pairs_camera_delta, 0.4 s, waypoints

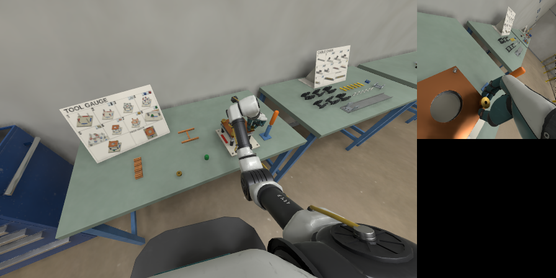R 241 -65 773, 0 66 75, 78 -47 42, 26, tips 15 26 124, 24 67 125, 5 67 125, -11 43 56, -22 42 51. Base. Head -12 48. Camera 1502, 0 -66 -75

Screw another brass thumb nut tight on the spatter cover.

position x=+0 y=+0 z=-1 rotation rx=+0.3 ry=-35.1 rz=-40.5 grip=+1 thumb thumb_x=+0 thumb_y=+0 thumb_z=+0 index index_x=+0 index_y=+1 index_z=+0 middle middle_x=+0 middle_y=+0 middle_z=+0 ring ring_x=+0 ring_y=+0 ring_z=+2 little little_x=+0 little_y=-1 little_z=+2 | base forward=+0 left=+0 turn_left=+0.0
